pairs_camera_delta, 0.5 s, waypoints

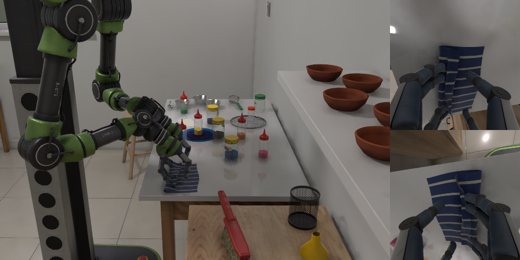R -62 164 1453, 25 90 35, -97 21 14, 38, tips 0 -28 146, 12 26 147, -12 27 147. L -68 117 1561, 20 91 35, 98 -17 -12, 37, tips 0 28 146, 12 -26 147, -12 -27 146. Base. Camera 728, -1 -93 -37

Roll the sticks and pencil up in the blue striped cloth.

R: position x=+15 y=+2 z=-1 rotation rx=+0.0 ry=-0.6 rz=+1.5 thumb thumb_x=+0 thumb_y=+0 thumb_z=+0 index index_x=+0 index_y=+0 index_z=+0 middle middle_x=+0 middle_y=+0 middle_z=+0 | L: position x=+4 y=+1 z=+1 grip=+7 thumb thumb_x=+0 thumb_y=+4 thumb_z=+0 index index_x=+0 index_y=-4 index_z=+0 middle middle_x=+0 middle_y=-3 middle_z=+0 | base forward=+0 left=+0 turn_left=+0.0
